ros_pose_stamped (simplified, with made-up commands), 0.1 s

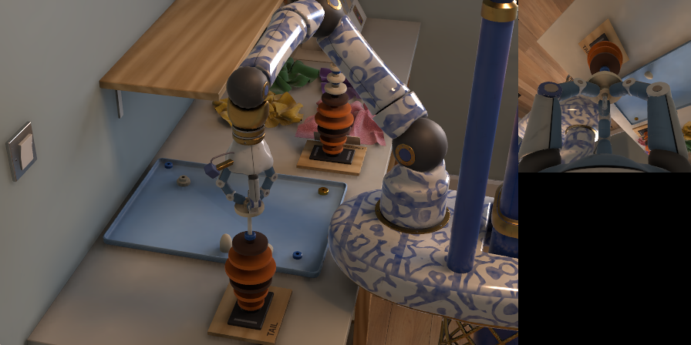R 341 256 279, 0 1 -100, 50 -86 -1, 16, tips 0 -16 132, 14 8 132, -14 7 131. Base. Camera -99 1492 1184, 27 -80 -54, -95 -32 -1
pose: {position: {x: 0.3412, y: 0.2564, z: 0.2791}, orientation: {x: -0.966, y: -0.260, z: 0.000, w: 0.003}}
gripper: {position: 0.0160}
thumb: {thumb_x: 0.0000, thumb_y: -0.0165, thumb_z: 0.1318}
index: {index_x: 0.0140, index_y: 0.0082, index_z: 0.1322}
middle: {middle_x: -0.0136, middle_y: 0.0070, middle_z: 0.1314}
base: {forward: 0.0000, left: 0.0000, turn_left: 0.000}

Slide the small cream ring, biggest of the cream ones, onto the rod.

pose: {position: {x: 0.3413, y: 0.2565, z: 0.2735}, orientation: {x: -0.966, y: -0.260, z: 0.000, w: 0.004}}
gripper: {position: 0.0009}
thumb: {thumb_x: 0.0000, thumb_y: -0.0121, thumb_z: 0.1287}
index: {index_x: 0.0070, index_y: 0.0035, index_z: 0.1270}
middle: {middle_x: -0.0072, middle_y: 0.0044, middle_z: 0.1276}
base: {forward: 0.0002, left: 0.0000, turn_left: 0.000}
